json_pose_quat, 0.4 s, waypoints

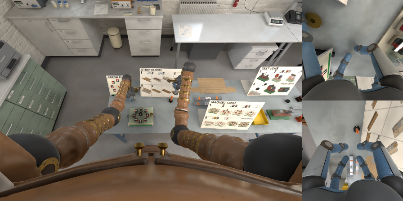R 627 -237 236, 0 0 -100, 71 -71 0, 46, tips 0 -32 179, 32 0 179, 0 33 179, -32 0 179. L 654 215 26, -15 7 -99, -44 -90 0, 20, tips 0 20 179, 146 -1 158, 0 -19 179, -146 0 158. Base. Head 0 63. Camera 102 0 1105, 45 0 -89, 0 -100 0
{"right": {"position": [0.627, -0.237, 0.236], "rotation": [0.002, -0.924, -0.383, -0.001], "gripper": 0.046, "thumb": [0.000, -0.032, 0.179], "index": [0.032, 0.000, 0.179], "middle": [0.000, 0.033, 0.179], "ring": [-0.032, 0.000, 0.179]}, "left": {"position": [0.654, 0.215, 0.026], "rotation": [0.017, -0.970, 0.227, 0.082], "gripper": 0.020, "thumb": [0.000, 0.020, 0.179], "index": [0.146, -0.001, 0.158], "middle": [0.000, -0.019, 0.179], "ring": [-0.146, 0.000, 0.158]}, "base": [0.000, 0.000, 0.000], "head": [-0.001, 1.100]}

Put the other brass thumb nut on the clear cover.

{"right": {"rotation": [-0.001, -0.924, -0.381, -0.007], "gripper": 0.045, "middle": [0.000, 0.032, 0.178]}, "left": {"position": [0.646, 0.221, 0.026], "rotation": [0.018, -0.967, 0.241, 0.082], "index": [0.145, -0.001, 0.158], "middle": [0.000, -0.020, 0.179], "ring": [-0.147, 0.000, 0.157]}, "base": [0.000, 0.000, -0.001], "head": [-0.010, 1.100]}
